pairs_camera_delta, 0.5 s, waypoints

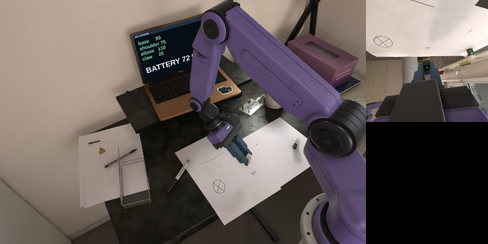R 185 103 787, 63 75 17, 60 -62 51, 18. Camera 737, -9 -68 -73

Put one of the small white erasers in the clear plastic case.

position x=-107 y=-1 z=+0 rotation rx=+12.9 ry=-31.3 rz=+5.1 grip=-6
